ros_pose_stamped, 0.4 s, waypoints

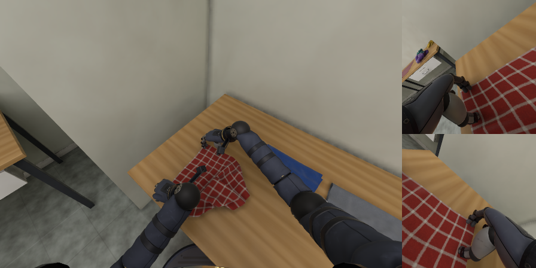R 576 -50 20, 0 0 -100, 59 81 1, 56, tips 15 11 124, 23 82 125, 6 82 125, -10 40 66, -22 39 60. L 358 118 19, 0 1 -100, -55 -83 -1, 56, tips 15 -11 125, 23 -82 126, 7 -82 126, -10 -40 66, -21 -39 60. Base. Head 0 50. Camera 127 0 670, 64 0 -77, 0 -100 0
right_pose: {position: {x: 0.5762, y: -0.0502, z: 0.0202}, orientation: {x: 0.308, y: 0.951, z: 0.003, w: 0.002}}
right_gripper: {position: 0.0560}
right_thumb: {thumb_x: 0.0148, thumb_y: 0.0111, thumb_z: 0.1242}
right_index: {index_x: 0.0235, index_y: 0.0822, index_z: 0.1251}
right_middle: {middle_x: 0.0060, middle_y: 0.0820, middle_z: 0.1249}
right_ring: {ring_x: -0.0097, ring_y: 0.0399, ring_z: 0.0659}
right_little: {little_x: -0.0216, little_y: 0.0392, little_z: 0.0596}
left_pose: {position: {x: 0.3579, y: 0.1181, z: 0.0195}, orientation: {x: -0.957, y: 0.289, z: 0.000, w: 0.005}}
left_gripper: {position: 0.0560}
left_thumb: {thumb_x: 0.0149, thumb_y: -0.0111, thumb_z: 0.1246}
left_index: {index_x: 0.0232, index_y: -0.0819, index_z: 0.1258}
left_middle: {middle_x: 0.0068, middle_y: -0.0824, middle_z: 0.1255}
left_ring: {ring_x: -0.0099, ring_y: -0.0402, ring_z: 0.0664}
left_little: {little_x: -0.0213, little_y: -0.0392, little_z: 0.0597}
base: {forward: 0.0000, left: 0.0000, turn_left: 0.000}
head: {pan: 0.000, tilt: 0.872}

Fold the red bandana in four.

right_pose: {position: {x: 0.5763, y: -0.0502, z: 0.0130}, orientation: {x: 0.309, y: 0.951, z: 0.003, w: 0.001}}
right_gripper: {position: 0.0559}
right_thumb: {thumb_x: 0.0149, thumb_y: 0.0112, thumb_z: 0.1242}
right_index: {index_x: 0.0234, index_y: 0.0821, index_z: 0.1249}
right_middle: {middle_x: 0.0060, middle_y: 0.0820, middle_z: 0.1248}
right_ring: {ring_x: -0.0104, ring_y: 0.0400, ring_z: 0.0663}
right_little: {little_x: -0.0214, little_y: 0.0392, little_z: 0.0596}
left_pose: {position: {x: 0.3581, y: 0.1181, z: 0.0127}, orientation: {x: -0.957, y: 0.289, z: 0.001, w: 0.005}}
left_gripper: {position: 0.0562}
left_thumb: {thumb_x: 0.0150, thumb_y: -0.0110, thumb_z: 0.1246}
left_index: {index_x: 0.0232, index_y: -0.0817, index_z: 0.1257}
left_middle: {middle_x: 0.0067, middle_y: -0.0824, middle_z: 0.1255}
left_ring: {ring_x: -0.0097, ring_y: -0.0402, ring_z: 0.0666}
left_little: {little_x: -0.0212, little_y: -0.0387, little_z: 0.0599}
head: {pan: 0.000, tilt: 0.875}
